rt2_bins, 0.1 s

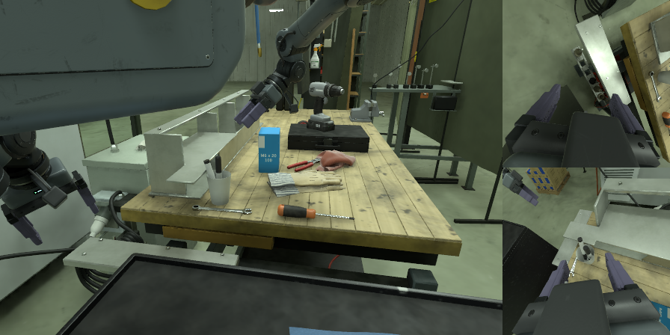R 314 -575 236, 32 67 -67, 86 -50 -8, 70. L 311 -73 124, 28 -32 -91, -17 -94 28, 94. Base. Camera -295 71 412, 63 -70 -34, -75 -67 -1

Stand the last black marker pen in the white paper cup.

1 128 128 128 128 128 128 66 128 128 128 128 128 128 0 128 128 128
